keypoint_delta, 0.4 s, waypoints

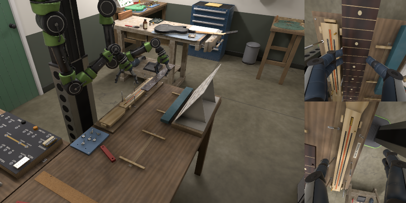R -164 752 1324, 0 100 0, -99 0 12, 126, tips 0 -75 146, 12 74 147, -12 74 147. L 89 778 1497, -3 100 -3, 88 1 -48, 51, tips 0 34 144, 12 -35 146, -12 -35 147. Base. Camera 1787, 1 57 82, 100 -2 0

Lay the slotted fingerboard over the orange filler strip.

R500500500t500500500i500499501m500500500 L449499480486499507512500493t500468489i500528492m500528492 B500500500
